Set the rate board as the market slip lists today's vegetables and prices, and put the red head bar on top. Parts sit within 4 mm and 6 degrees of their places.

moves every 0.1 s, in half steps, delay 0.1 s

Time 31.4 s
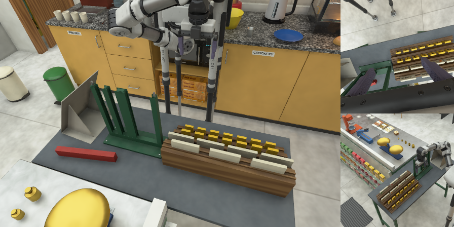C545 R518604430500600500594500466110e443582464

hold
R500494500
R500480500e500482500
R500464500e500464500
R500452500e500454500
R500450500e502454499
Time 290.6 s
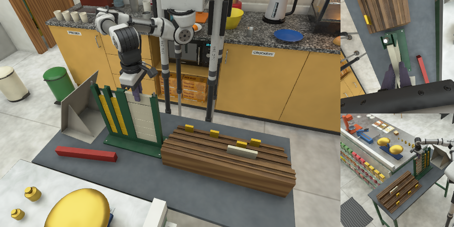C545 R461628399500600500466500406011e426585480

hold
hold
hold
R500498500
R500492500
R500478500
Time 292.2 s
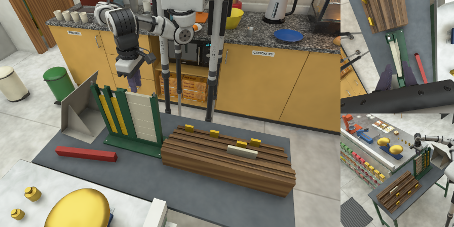C545 R461615399500600500466500406026e429579480

R504498499
R509494497
R520490495
R530486494
R542486499
R550488504
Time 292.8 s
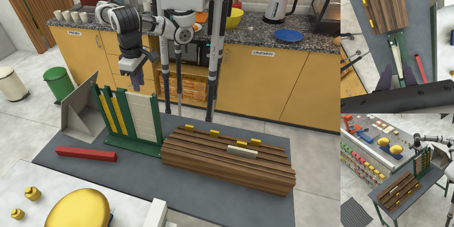C545 R465613398500600500466500406026e430577478

R558492514
R566496522
R575500529
R583500533
R584502535
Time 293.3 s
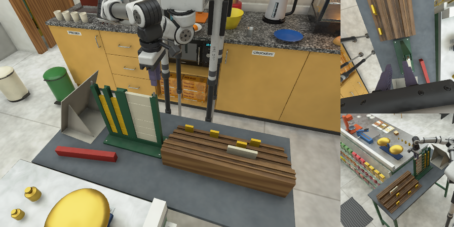C545 R481611402499600500466500406026e433574475

R580506532e507510472
R570512527e506520466
R560518520
R550526517
R542534513
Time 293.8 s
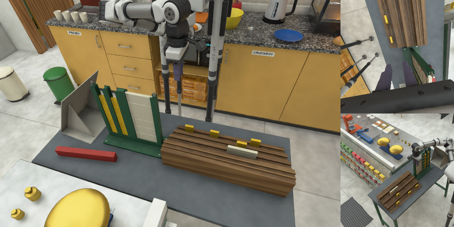C545 R501614410499600500466500406026e436574469

R534544512
R527552510499500498500
R518560509e493530485
R510568505e485560475
R505584503e484566478
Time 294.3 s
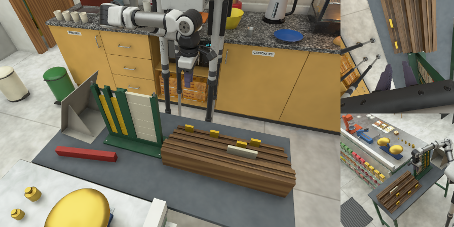C545 R510626413500600500466500406026e436577465

R503596501e487556486
R503600501
R504600501
R502602499
R500604500
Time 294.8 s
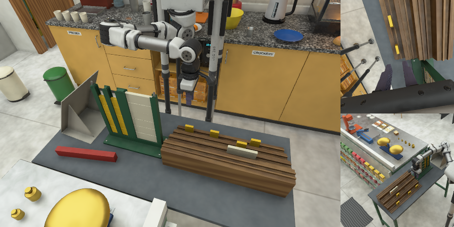C545 R511651413500600500466500406026e433592460

R500598500
R500588500
R499576498
R499566498
R499554498
